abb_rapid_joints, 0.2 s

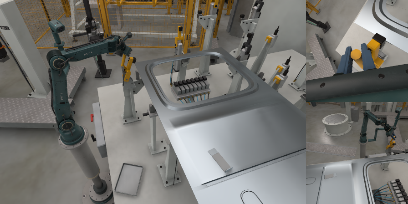R joints -15 9 88 -45 41 16, 425 278 657, 30 63 -71, 72 -64 -26, 19. Camera 278 -788 1237, 21 69 -69, 95 -30 -1
MoveAbsJ [-15.0,9.0,87.6,-44.9,41.1,15.6], vmax, fine, tool0;
g_MoveTo 19.2;

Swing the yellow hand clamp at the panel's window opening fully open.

MoveAbsJ [-22.1,0.3,96.5,-30.5,42.0,3.8], vmax, fine, tool0;
g_MoveTo 16.2;
